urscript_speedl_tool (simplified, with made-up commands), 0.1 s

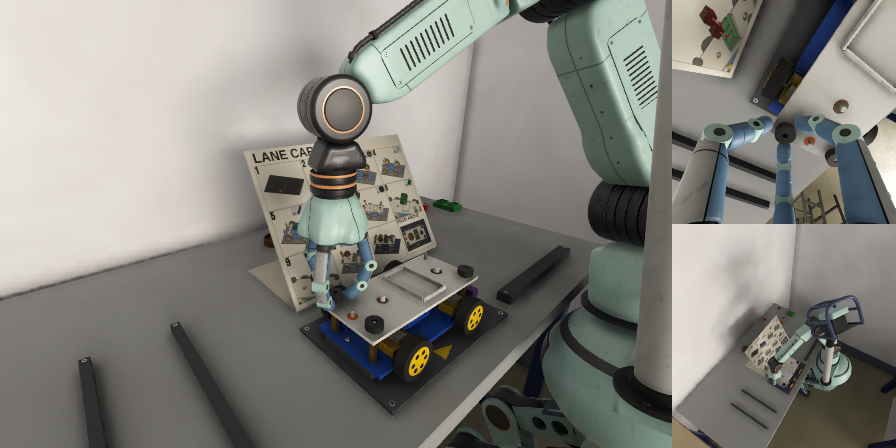R -4 267 410, 0 100 0, 66 0 -75, 31, tips 0 -23 146, 20 12 146, -20 12 146. Base. Camera 360, 0 37 93, 100 0 0

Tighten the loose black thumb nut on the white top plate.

speedl(in_tool([-0.002, -0.004, 0.001, 0.00, -0.01, -2.28]), a=5)
rq_move(200)
set_thumb([0.000, 0.000, 0.000])
set_index([0.000, 0.000, 0.000])
set_middle([0.000, 0.000, 0.000])
set_base([0.000, 0.000, 0.00])
